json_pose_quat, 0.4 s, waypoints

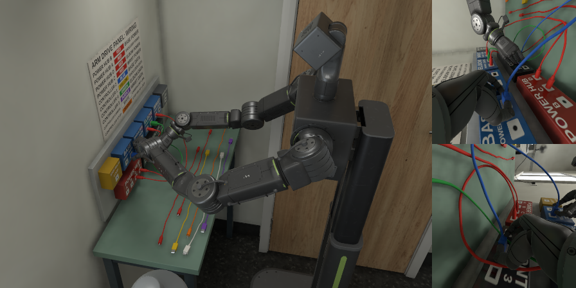R 691 -177 926, 75 2 -66, -2 100 1, 6, tips 16 26 91, 15 50 92, 5 38 53, -8 36 47, -18 35 42. L 691 -19 1049, 76 -3 -65, 2 100 -1, 6, tips 16 -25 91, 16 -50 91, 6 -38 53, -9 -36 47, -18 -35 43. Base. Camera 140 1056 1975, 17 -78 -60, -98 -21 0
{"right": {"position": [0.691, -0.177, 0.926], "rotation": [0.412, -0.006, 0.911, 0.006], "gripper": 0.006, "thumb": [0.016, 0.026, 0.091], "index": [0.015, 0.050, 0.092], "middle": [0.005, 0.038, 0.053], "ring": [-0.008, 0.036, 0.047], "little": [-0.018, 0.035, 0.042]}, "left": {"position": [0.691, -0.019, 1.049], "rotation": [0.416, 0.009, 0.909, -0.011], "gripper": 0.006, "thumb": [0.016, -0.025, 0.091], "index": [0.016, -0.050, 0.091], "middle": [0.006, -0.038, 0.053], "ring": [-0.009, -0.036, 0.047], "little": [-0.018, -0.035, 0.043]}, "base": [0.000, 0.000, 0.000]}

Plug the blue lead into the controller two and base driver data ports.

{"right": {"position": [0.699, -0.178, 0.926], "rotation": [0.412, -0.004, 0.911, 0.006], "gripper": 0.000, "thumb": [0.017, 0.049, 0.076], "index": [0.020, 0.028, 0.076], "middle": [0.006, 0.038, 0.053]}, "left": {"position": [0.699, -0.017, 1.048], "rotation": [0.416, 0.007, 0.909, -0.011], "gripper": 0.000, "thumb": [0.017, -0.048, 0.077], "index": [0.020, -0.030, 0.076]}}
